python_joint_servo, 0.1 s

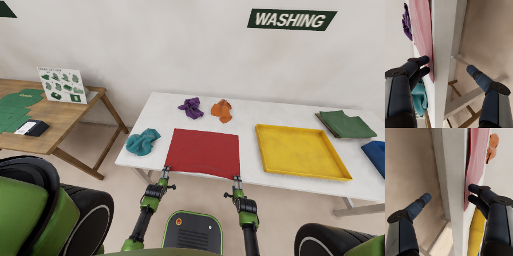R joints 3 -33 108 1 -55 -3, 387 -228 -27, 87 0 -50, 50 1 87, 71, tips 0 -43 145, 12 44 146, -12 45 146. L joints -1 -33 108 -1 -55 2, 386 218 -26, 87 0 -50, -50 0 -87, 71, tips 0 44 145, 12 -45 147, -12 -45 147. Torso joints 643. Base. Head 8 52. Camera 104 11 862, 61 9 -79, 14 -99 0
right.servo_j([0.046, -0.574, 1.884, 0.017, -0.956, -0.059])
right.gripper.move(0.071)
right.move_thumb(0.000, -0.043, 0.145)
right.move_index(0.012, 0.044, 0.146)
right.move_middle(-0.012, 0.045, 0.146)
left.servo_j([-0.025, -0.577, 1.888, -0.012, -0.959, 0.035])
left.gripper.move(0.071)
left.move_thumb(0.000, 0.044, 0.145)
left.move_index(0.012, -0.045, 0.147)
left.move_middle(-0.012, -0.045, 0.147)
torso.move(0.643)
base.move(0.000, 0.000, 0.000)
head.move(0.140, 0.907)

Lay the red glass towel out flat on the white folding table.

right.servo_j([0.045, -0.598, 1.893, 0.016, -0.950, -0.058])
right.gripper.move(0.056)
right.move_index(0.012, 0.038, 0.146)
right.move_middle(-0.012, 0.037, 0.146)
left.servo_j([-0.028, -0.599, 1.895, -0.013, -0.949, 0.038])
left.gripper.move(0.057)
left.move_index(0.012, -0.039, 0.147)
left.move_middle(-0.012, -0.038, 0.147)
